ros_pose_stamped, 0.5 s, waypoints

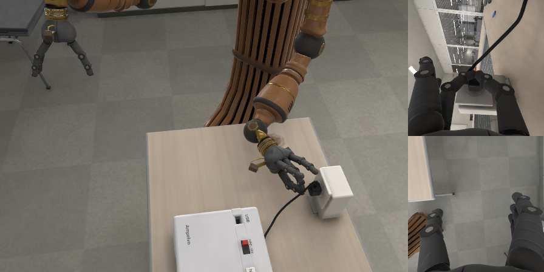R 684 -243 993, 36 18 -91, 68 -72 13, 126, tips 0 -75 145, 23 74 147, 0 74 147, -23 74 147. L 498 480 816, 42 91 0, 0 0 -100, 0, tips 0 6 144, 23 -86 142, 0 -6 146, -23 -78 145. Camera 1059 573 1678, -49 -38 -78, -61 79 0
right_pose: {position: {x: 0.6844, y: -0.2434, z: 0.9929}, orientation: {x: -0.904, y: -0.375, z: -0.206, w: 0.015}}
right_gripper: {position: 0.1261}
right_thumb: {thumb_x: 0.0000, thumb_y: -0.0753, thumb_z: 0.1451}
right_index: {index_x: 0.0230, index_y: 0.0736, index_z: 0.1467}
right_middle: {middle_x: 0.0000, middle_y: 0.0736, middle_z: 0.1467}
right_ring: {ring_x: -0.0230, ring_y: 0.0736, ring_z: 0.1467}
left_pose: {position: {x: 0.4983, y: 0.4798, z: 0.8160}, orientation: {x: -0.691, y: 0.149, z: -0.153, w: 0.690}}
left_gripper: {position: 0.0000}
left_thumb: {thumb_x: 0.0000, thumb_y: 0.0060, thumb_z: 0.1444}
left_index: {index_x: 0.0230, index_y: -0.0858, index_z: 0.1421}
left_middle: {middle_x: 0.0000, middle_y: -0.0058, middle_z: 0.1465}
left_ring: {ring_x: -0.0230, ring_y: -0.0776, ring_z: 0.1450}

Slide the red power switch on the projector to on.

right_pose: {position: {x: 0.6846, y: -0.2437, z: 0.9927}, orientation: {x: -0.904, y: -0.374, z: -0.206, w: 0.015}}
left_pose: {position: {x: 0.5081, y: 0.4447, z: 0.8472}, orientation: {x: -0.724, y: 0.116, z: -0.162, w: 0.661}}
left_thumb: {thumb_x: 0.0000, thumb_y: -0.0059, thumb_z: 0.1386}
left_index: {index_x: 0.0230, index_y: -0.0892, index_z: 0.1391}
left_middle: {middle_x: 0.0000, middle_y: 0.0124, middle_z: 0.1368}
left_ring: {ring_x: -0.0230, ring_y: -0.0781, ring_z: 0.1452}
